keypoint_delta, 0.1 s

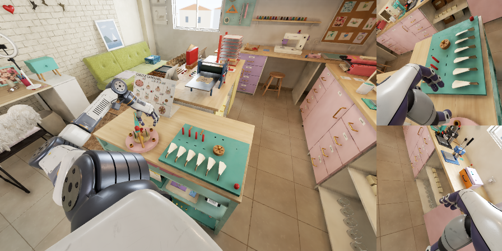R 446 297 104, 0 100 0, 93 0 38, 96, tips 15 -12 123, 21 106 124, 4 106 125, -13 107 122, -28 104 102. L -209 474 543, -1 100 0, -100 -1 -9, 44, tips 15 -17 124, 24 -76 125, 7 -76 125, -10 -40 66, -21 -39 59. Head 51 42. Camera 719, 0 67 74, 100 0 0

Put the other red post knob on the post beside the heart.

R500500500 L566503485500501487504499513t500500500i500500500m500500500r500500500l500500500
